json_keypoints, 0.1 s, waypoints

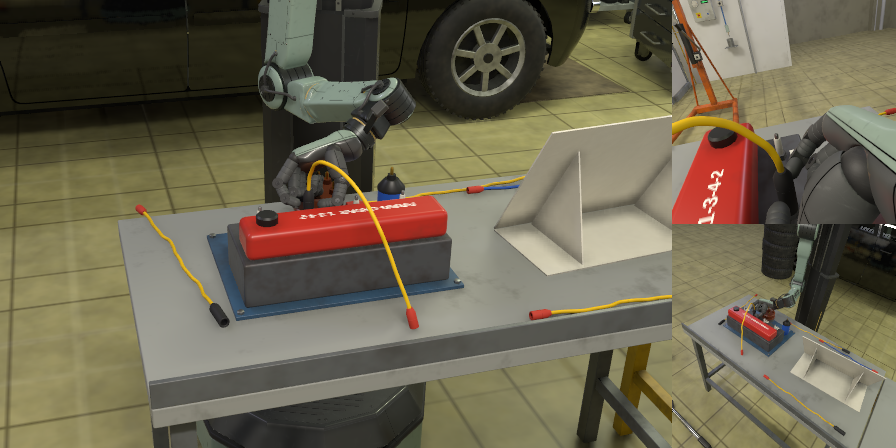R 434 57 121, 69 -3 -72, -3 -100 2, 16, tips 23 31 129, 23 79 131, 8 53 79, -13 50 70. Base. Camera 1865 279 843, -88 -11 -46, -13 99 2
{"arm": {"points": [351.6, 60.5, 208.2, 434.9, 75.1, 121.1, 434.0, 38.9, 121.6], "thumb": [23.3, 31.0, 128.7], "index": [23.4, 79.4, 130.7], "middle": [8.2, 53.3, 79.2], "ring": [-13.4, 50.4, 70.4]}, "base": [0.0, 0.0, 0.000]}

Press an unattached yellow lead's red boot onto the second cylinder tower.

{"arm": {"points": [350.9, 59.7, 209.8, 433.9, 75.3, 122.7, 433.0, 38.9, 123.0], "thumb": [22.4, 32.4, 129.1], "index": [22.9, 80.5, 130.8], "middle": [8.2, 53.5, 86.1], "ring": [-13.4, 48.4, 77.5]}, "base": [0.8, 0.0, 0.000]}
